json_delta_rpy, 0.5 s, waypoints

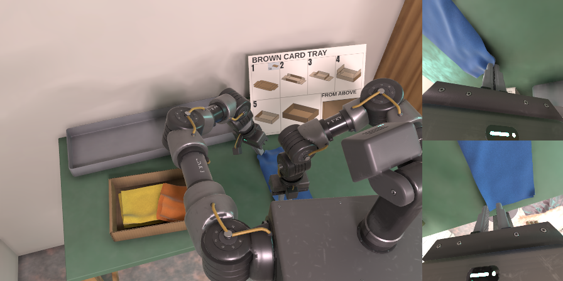R 390 48 58, 0 -1 -100, 9 -100 1, 17. L 606 100 25, -1 -39 -92, 67 68 -30, 2. Base. Camera -242 295 1203, 61 -2 -79, -6 -100 -2

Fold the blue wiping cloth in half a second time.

{"right": {"position": {"x": 41.3, "y": -19.0, "z": 13.3}, "rotation": {"roll": 2.0, "pitch": 1.0, "yaw": -14.8}, "grip": 0.21}, "left": {"position": {"x": 0.0, "y": 0.6, "z": -3.4}, "rotation": {"roll": 0.3, "pitch": 0.0, "yaw": 0.1}, "grip": 0.00}}
